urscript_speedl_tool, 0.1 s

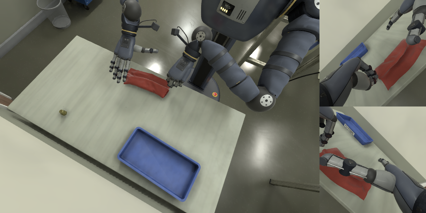R -108 598 425, -4 99 -11, -28 -12 -95, 96, tips 122 1 32, 27 143 97, 4 153 101, -17 145 98, -40 123 85. L 81 600 345, -7 99 -9, 62 11 77, 0, tips 15 -43 123, 23 -50 125, 6 -49 125, -10 -40 59, -21 -40 53. Camera 1536, 4 93 36, 100 -5 0

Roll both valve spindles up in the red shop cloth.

speedl(in_tool([-0.004, 0.001, 0.001, 0.00, 0.00, 0.00]), a=5) # right
rq_move(0) # right
set_thumb([0.000, 0.000, 0.000]) # right
set_index([0.000, 0.000, 0.000]) # right
set_middle([0.000, 0.000, 0.000]) # right
set_ring([0.000, 0.000, 0.000]) # right
set_little([0.000, 0.000, 0.000]) # right
speedl(in_tool([0.007, 0.002, 0.002, 0.00, 0.00, 0.00]), a=5) # left
rq_move(255) # left
set_thumb([0.000, 0.000, 0.000]) # left
set_index([0.000, 0.000, 0.000]) # left
set_middle([0.000, 0.000, 0.000]) # left
set_ring([0.004, -0.008, -0.012]) # left
set_little([0.000, 0.000, 0.000]) # left
